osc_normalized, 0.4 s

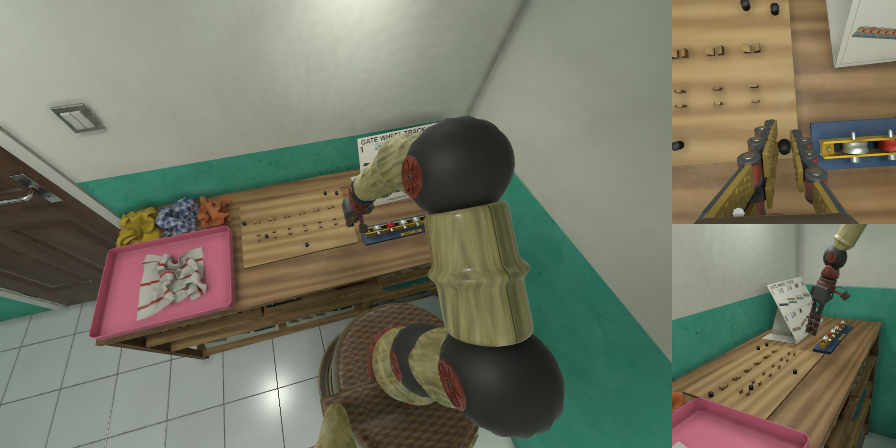R 525 -11 120, 27 0 -96, -2 -100 0, 14. Base. Camera 42 175 931, 50 -13 -85, -25 -97 0

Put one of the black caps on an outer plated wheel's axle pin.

[0.023, -0.080, 0.049, 0.006, 0.371, -0.015, 0.85, 0.000, 0.000, 0.000]
